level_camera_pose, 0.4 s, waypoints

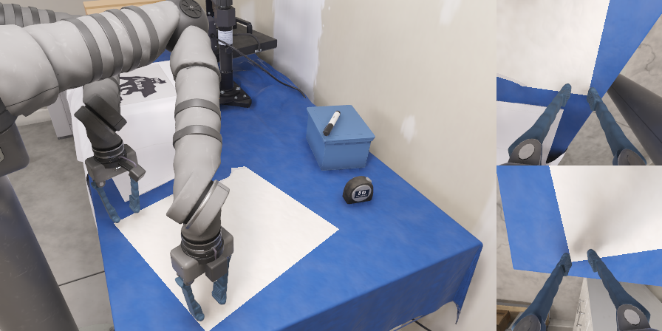R -72 621 422, 0 100 0, 75 0 67, 35. L -293 621 672, 0 100 0, -75 0 -66, 35. Camera 664, 0 59 81, 100 -1 0
R482655355500600500575500567035 L427655418500600500425500434035

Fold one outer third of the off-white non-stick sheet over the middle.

R481663354500600500575500567035 L425663417500600500425500434035
